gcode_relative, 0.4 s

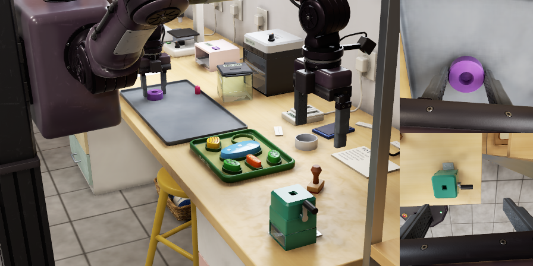R 380 -481 264, 0 0 -100, 0 -100 0, 110. L 427 506 28, 0 0 -100, 100 -6 0, 53. Base. Camera -243 -1351 713, 37 84 -39, 91 -42 -4

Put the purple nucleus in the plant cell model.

T2 G91 G1 X0.2 Y-0.2 Z8.0 A0.0 B0.1 C0.0 S41.6
